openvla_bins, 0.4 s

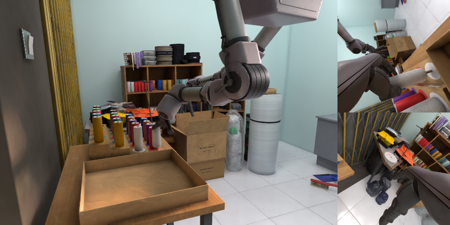R 113 4 1387, 2 98 20, -54 -16 82, 96, tips 15 -12 123, 26 105 124, 5 106 125, -16 106 122, -40 102 103. L -51 65 1010, -63 43 64, -65 15 -74, 31, tips 15 -24 124, 22 -69 125, 5 -70 125, -12 -43 56, -28 -40 51. Base. Camera 420, -2 -98 -20

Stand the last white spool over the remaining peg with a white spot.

128 128 128 128 128 128 255 128 128 128 128 128 128 128 128 128 128 128 128 128 128 128 129 153 133 128 128 128 42 128 128 128 128 128 128 128 128 128 128 128 128 128 128 128 128 128 128
